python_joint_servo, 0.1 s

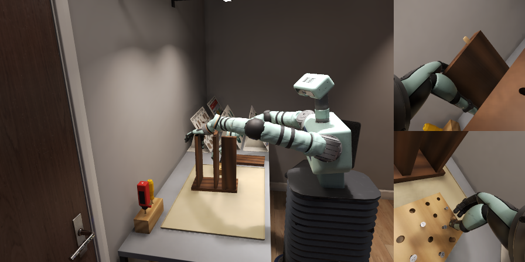R joints 69 63 -71 91 74 -53 54, 598 -244 67, 0 0 -100, 97 25 0, 17, tips 13 25 104, 20 54 105, 5 54 105. L joints 112 35 -96 70 79 -51 79, 691 5 277, 29 -8 -95, -93 22 -30, 81, tips 13 10 103, 17 -89 104, 4 -90 105. Torso joints 231. Base. Camera 357 1436 821, 21 -93 -31, -98 -21 -4
right.servo_j([1.208, 1.108, -1.239, 1.593, 1.289, -0.924, 0.941])
right.gripper.move(0.017)
right.move_thumb(0.013, 0.025, 0.104)
right.move_index(0.020, 0.054, 0.105)
right.move_middle(0.005, 0.054, 0.105)
left.servo_j([1.963, 0.619, -1.672, 1.224, 1.376, -0.895, 1.376])
left.gripper.move(0.081)
left.move_thumb(0.013, 0.010, 0.103)
left.move_index(0.017, -0.089, 0.104)
left.move_middle(0.004, -0.090, 0.105)
torso.move(0.231)
base.move(0.000, 0.000, 0.000)

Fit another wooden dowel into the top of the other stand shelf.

right.servo_j([1.196, 1.094, -1.240, 1.571, 1.277, -0.907, 0.929])
right.move_index(0.020, 0.054, 0.106)
left.servo_j([1.937, 0.594, -1.686, 1.207, 1.321, -0.875, 1.405])
left.gripper.move(0.080)
left.move_thumb(0.013, 0.010, 0.104)
left.move_index(0.017, -0.089, 0.105)
torso.move(0.230)
